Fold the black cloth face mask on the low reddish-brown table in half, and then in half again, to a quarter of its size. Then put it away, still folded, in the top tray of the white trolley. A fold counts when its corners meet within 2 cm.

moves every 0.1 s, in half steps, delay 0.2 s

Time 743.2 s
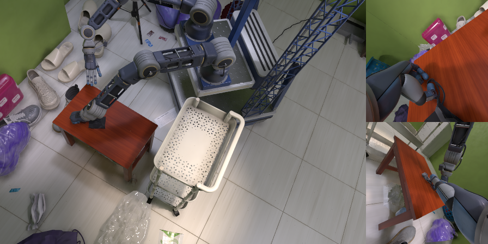C564 R435854473502598483513483402027t547587562i522622580m504631584r486619585e482782558 L422872412500600500600500496006t515474590i515447591m505464562r492466555e503775441

hold
hold
L500498500
L500500500
L502504500
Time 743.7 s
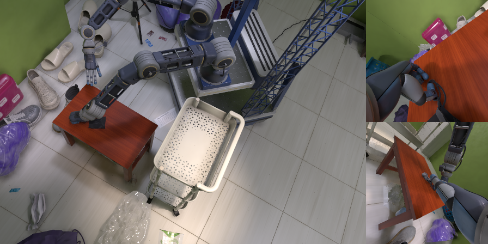C564 R435854473502598483513483402027t547587562i522622580m504631584r486619585e482782558 L421872412500600500600500496006t515474590i515447591m505464562r492466555e502776441

L502504500
Rr500499500 L500504500
Rr500502497 Li500501501
Lt500500501i500500501
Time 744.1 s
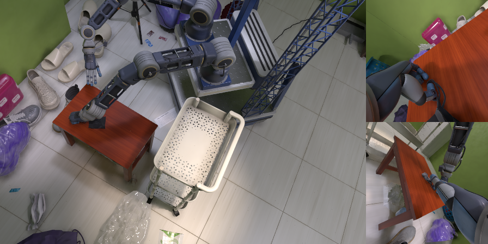C564 R435854473502598483513483402027t547587562i522622580m504631584r486619585e482782558 L421872412500600500600500496006t515474590i515447591m505464562r492466555e502777441

Lt500499500i500501500
L504504501t500496499i500503499m500500498r500500498
Lm500500497
Lr500500497
Lm500500497
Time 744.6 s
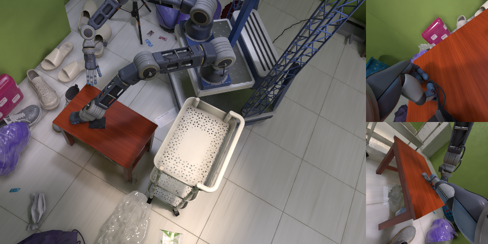C564 R435854473502598483513483402027t547587562i522622580m504631584r486619586e482782557 L421873412500600500600500496002t515472589i515450590m505464560r492466554e502777441

Li500500501r500500498
Lt500497500i500502500r500499498
Lt501494498i501505498m500499498
Lt501492497i501507497m500500498r500500498
L502502500t501493497i501506498m500500497r500500498
